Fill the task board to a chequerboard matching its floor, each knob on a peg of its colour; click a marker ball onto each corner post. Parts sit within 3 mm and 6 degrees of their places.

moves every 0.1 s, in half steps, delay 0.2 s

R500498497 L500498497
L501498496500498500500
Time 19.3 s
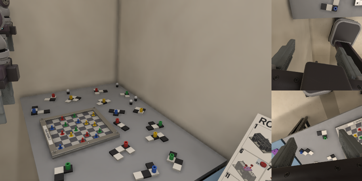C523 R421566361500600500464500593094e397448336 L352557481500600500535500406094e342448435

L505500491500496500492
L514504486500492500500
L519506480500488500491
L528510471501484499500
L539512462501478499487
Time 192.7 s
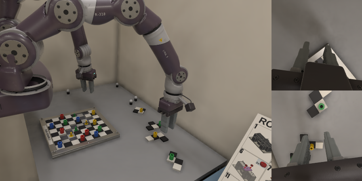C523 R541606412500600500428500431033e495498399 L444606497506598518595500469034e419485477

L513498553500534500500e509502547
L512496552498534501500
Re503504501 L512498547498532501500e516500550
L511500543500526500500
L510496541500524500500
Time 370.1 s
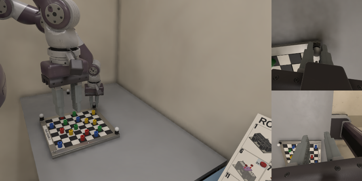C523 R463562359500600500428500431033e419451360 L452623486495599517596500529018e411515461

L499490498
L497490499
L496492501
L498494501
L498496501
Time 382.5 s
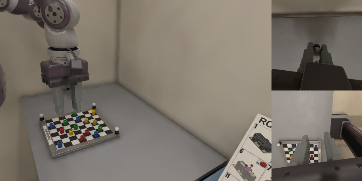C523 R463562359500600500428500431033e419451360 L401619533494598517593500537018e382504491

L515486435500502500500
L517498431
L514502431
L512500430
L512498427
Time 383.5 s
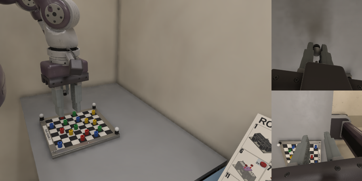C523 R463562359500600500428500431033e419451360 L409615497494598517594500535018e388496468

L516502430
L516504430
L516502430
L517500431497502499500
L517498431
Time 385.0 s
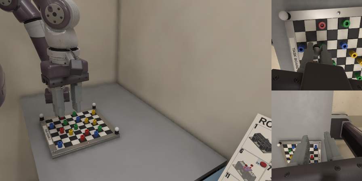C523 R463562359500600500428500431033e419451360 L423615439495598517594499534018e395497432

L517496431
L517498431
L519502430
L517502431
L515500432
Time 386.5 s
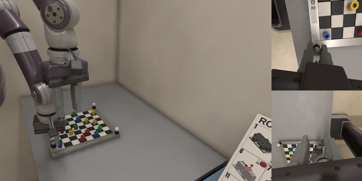C523 R463562359500600500428500431033e419451360 L433619395494598517595500532018e399509407

hold
L498500501
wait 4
L497498502
hold
L497500502
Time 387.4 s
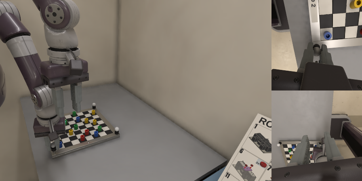C523 R463562359500600500428500431033e419451360 L434621395495598517595500532018e399510406

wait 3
L498498501
hold
L500500500
L500502500
L501502502
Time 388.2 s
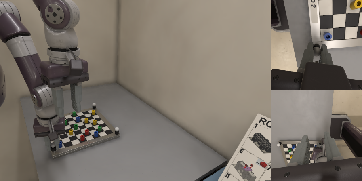C523 R463562359500600500428500431033e419451360 L433621395495598517595500532018e400510406

hold
hold
hold
L497498499498500501500
hold
L498502501
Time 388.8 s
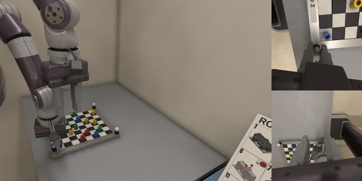C523 R463562359500600500428500431033e419451360 L434622395495598517595500532018e400511406

L499504503
L499504503
L498504501500500500500
L498504501
L498504501
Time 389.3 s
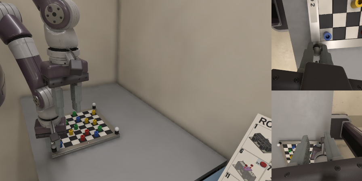C523 R463562359500600500428500431033e419451360 L434623395494599516595501532018e400512407

L498506501
L498506501
L498504501
L500504500
hold
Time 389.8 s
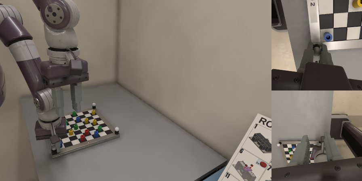C523 R463562359500600500428500431033e419451360 L434625395494599516595501532018e401513406

L501504502
L501506502
L501508502
L501510502
L499510503
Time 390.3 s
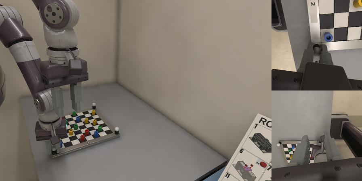C523 R463562359500600500428500431033e419451360 L434625395493598516595501532018e401514406

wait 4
L501508502
hold
L501506502
L499504503
L498504501
hold
hold
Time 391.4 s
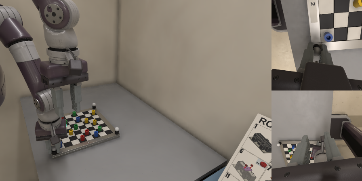C523 R463562359500600500428500431033e419451360 L434625395494598516595501532018e401514406

hold
L498504501500500500516
hold
hold
hold
hold
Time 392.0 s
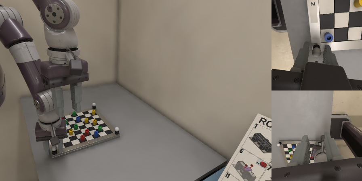C523 R464562359500600500428500431033e419451360 L434626395493598516595501532034e401514406

hold
hold
L498494501
L497490502
L497484502
L499478503
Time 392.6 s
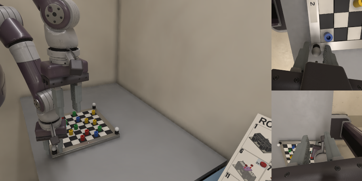C523 R463562359500600500428500431033e419451360 L434625395494599516595501532034e401513406

L499472503
L498466501500500500540
L497460499500500500540
L496458501500500500533
L496452501
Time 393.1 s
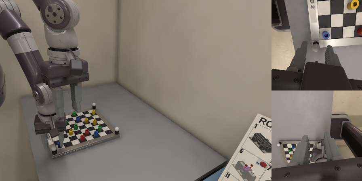C523 R463562359500600500428500431033e419451360 L434616395494599516595501532073e399506407

L496448501
L497450499
L500452500
L500456500
L498462501
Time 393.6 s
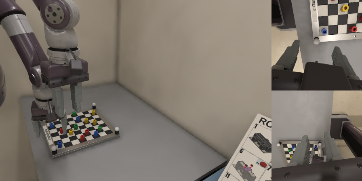C523 R463562359500600500428500431033e419451360 L434603395494599516595501532076e395496409

L498468501
L497474499
L497482499
Re500502500 L497488502e503488498
hold
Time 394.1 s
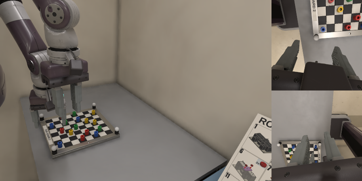C523 R463562359500600500428500431033e419451360 L434595395494599516595501532076e393491410

hold
hold
hold
hold
hold
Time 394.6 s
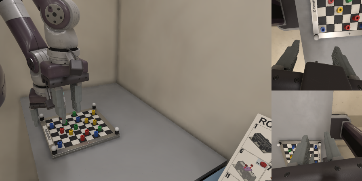C523 R463562359500600500428500431033e419451360 L433594395494599516595501532076e394490410

hold
hold
hold
hold
hold
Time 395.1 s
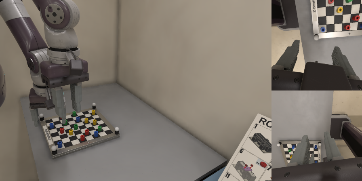C523 R463562359500600500428500431033e419451360 L433594395494599516595501532076e394490410

done
